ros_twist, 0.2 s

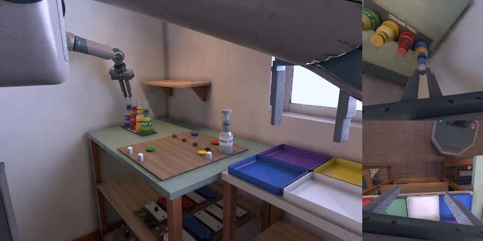R 541 -324 252, 0 0 -100, 0 100 0, 128. L 445 832 207, 24 31 -92, -79 61 0, 20. Base. Camera 133 -619 374, 41 88 -23, 90 -43 -3

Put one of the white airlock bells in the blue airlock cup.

right_twist: {linear: {x: 0.000, y: 0.000, z: 0.000}, angular: {x: 0.00, y: 0.00, z: 0.00}}
right_gripper: {position: 0.128}
left_twist: {linear: {x: 0.001, y: 0.002, z: -0.002}, angular: {x: 0.00, y: 0.00, z: 0.00}}
left_gripper: {position: 0.037}
cmd_vel: {linear: {x: 0.000, y: 0.000}, angular: {z: 0.00}}
